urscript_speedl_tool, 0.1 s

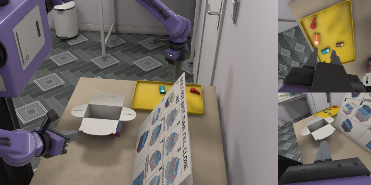R -203 696 724, 46 50 73, 85 0 -53, 0. L 148 730 1129, -1 100 0, -59 -1 -81, 43. Base. Camera 837, 0 59 81, 100 0 0

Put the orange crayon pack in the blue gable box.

speedl(in_tool([0.000, 0.000, 0.000, 0.00, 0.00, 0.00]), a=5) # right
rq_move(254) # right
speedl(in_tool([0.022, -0.070, 0.089, 0.00, -0.02, -0.24]), a=5) # left
rq_move(138) # left
set_base([0.000, 0.000, 0.00])
